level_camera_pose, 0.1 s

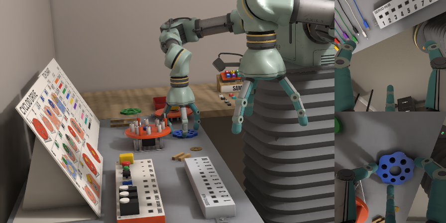R 22 474 1698, 0 100 0, 94 0 -35, 76, tips 0 -38 147, 53 31 146, -33 19 147. L 184 286 1078, 0 100 0, -21 0 98, 142, tips 0 82 147, 71 -41 147, -71 -41 147. Base. Camera 494, -1 23 97, 100 6 0
R506618675500600500594500465076t500500500i500500500m500500500 L546571519500600500479500598142t500500500i500500500m500500500 B500500500

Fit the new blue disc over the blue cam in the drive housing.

R506619675500600500594500465056t500510500i489494500m509494500
